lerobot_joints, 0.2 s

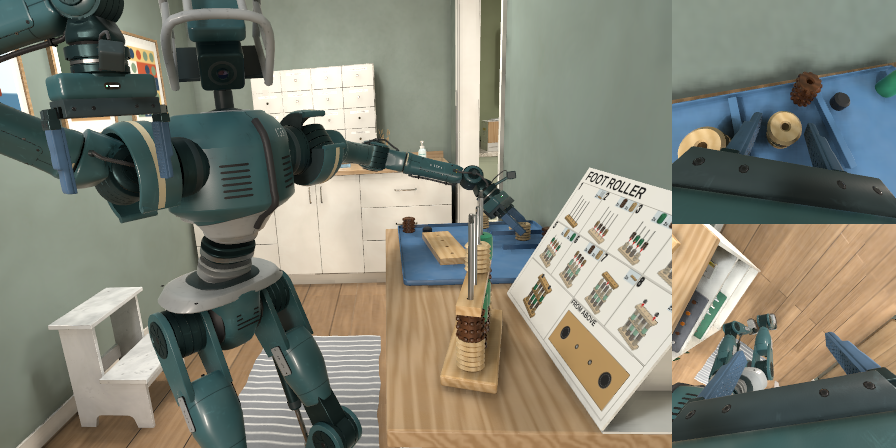R joints 17 119 19 123 -45 102 -141, 259 -326 346, 0 0 -100, 0 -100 0, 110. L joints 127 106 -139 69 -62 34 -45, 384 723 41, 73 10 -68, 14 -99 0, 60. Torso joints 407. Base. Camera 841 -560 408, -66 71 -25, 74 67 -7
{"right_j1.pos": 16.7, "right_j2.pos": 119.3, "right_j3.pos": 19.3, "right_j4.pos": 122.9, "right_j5.pos": -45.1, "right_j6.pos": 101.8, "right_j7.pos": -141.5, "right_grip.pos": 100, "left_j1.pos": 127.4, "left_j2.pos": 106.3, "left_j3.pos": -139.5, "left_j4.pos": 69.0, "left_j5.pos": -62.2, "left_j6.pos": 34.0, "left_j7.pos": -44.8, "left_grip.pos": 54, "t1.pos": 407.1, "forward.pos": 0.0, "left.pos": 0.0, "turn_left.pos": 0.0}

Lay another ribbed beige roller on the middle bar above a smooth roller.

{"right_j1.pos": 16.7, "right_j2.pos": 119.3, "right_j3.pos": 19.3, "right_j4.pos": 123.0, "right_j5.pos": -45.1, "right_j6.pos": 101.8, "right_j7.pos": -141.4, "right_grip.pos": 100, "left_j1.pos": 128.1, "left_j2.pos": 106.1, "left_j3.pos": -140.7, "left_j4.pos": 68.5, "left_j5.pos": -61.3, "left_j6.pos": 33.7, "left_j7.pos": -45.6, "left_grip.pos": 54, "t1.pos": 407.1, "forward.pos": 0.0, "left.pos": 0.0, "turn_left.pos": 0.0}
